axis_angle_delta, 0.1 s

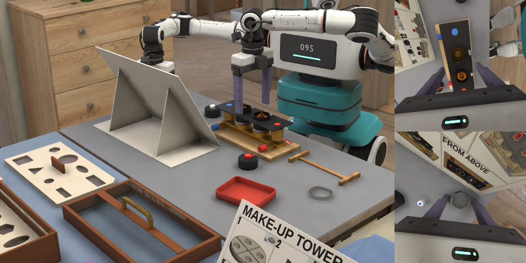R 416 -432 12, 0 0 -100, 22 -98 0, 77. L 436 -25 116, 0 1 -100, -97 23 0, 100. Base. Camera 1863 887 791, -72 -57 -41, -61 79 -3

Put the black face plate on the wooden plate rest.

right position: 0.0 0.0 -0.1; rotation: -0.97 -0.23 -0.13 0.1
left position: 0.0 0.0 -0.7; rotation: -0.72 0.23 0.65 0.3
base: 0.0 0.0 0.0
